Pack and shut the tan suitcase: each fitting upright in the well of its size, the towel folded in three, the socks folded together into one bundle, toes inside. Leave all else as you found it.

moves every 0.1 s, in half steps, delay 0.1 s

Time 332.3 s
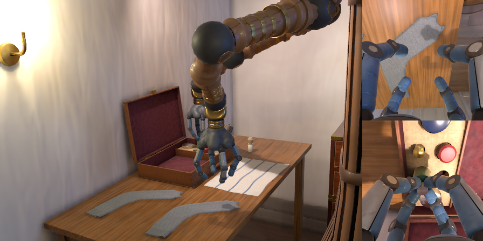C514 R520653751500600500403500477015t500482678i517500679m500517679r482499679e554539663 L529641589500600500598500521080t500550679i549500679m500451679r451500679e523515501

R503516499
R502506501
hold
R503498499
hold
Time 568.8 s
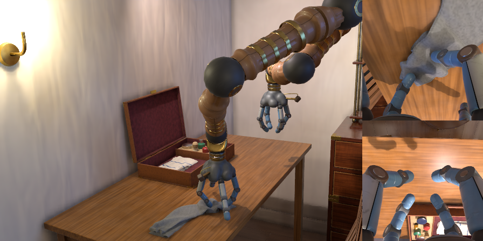C514 R604628693500600500403500475052t500464679i536500679m500536679r464500679e603546590 L529672593500600501401501489052t500536678i643500660m500465679r358500661e530539509

L508474502t500499500m500503499r497500498
L511458502t500490497i501500499m500509496r502500502
L517444503t500484494i496500503m500516493r507500506e490464494
L529438505t500500501i503500497m500497502r499500499
L536438505t500505503i505500496
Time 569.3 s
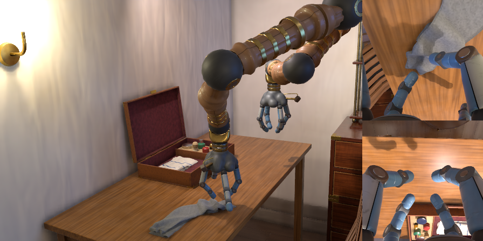C514 R604628693500600500403500475052t500464679i536500679m500536679r464500679e603546590 L532662593500600501401500489032t500528675i638500664m500476674r359500662e529533507

L535450504i510500492
L524466502i505500496
L512482503i502500498
L505494503
hold
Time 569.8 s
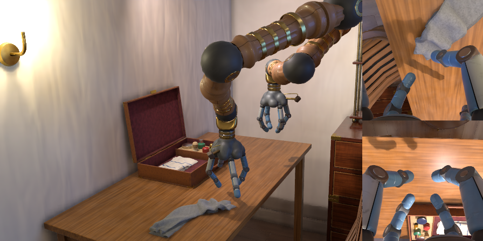C514 R604628693500600500403500475052t500464679i536500679m500536679r464500679e603546590 L539652594500600501401500489049t500535679i645500658m500466679r354500658e528528505

hold
L487496499500494500500
L468496495500486500500
L448494493500478500500
L432492493499474502500
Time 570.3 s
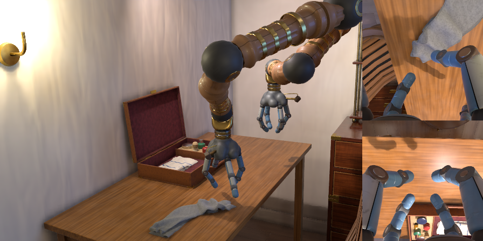C514 R604628693500600500403500475052t500464679i536500679m500536679r464500679e603546590 L533652593500600500402501481050t500535679i646500658m500466679r354500658e528528504

L426492492499472502500
L426492492500470500500
L426492492500470500500
L429492491499472502500
L444494493499476502500
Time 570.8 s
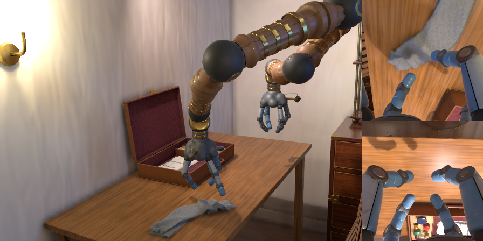C514 R604628693500600500403500475052t500464679i536500679m500536679r464500679e603546590 L512650591500600500411500455050t500535679i646500658m500466679r354500658e529527502

L461496496499482502500e496500507
L479496500e494494506
hold
hold
hold
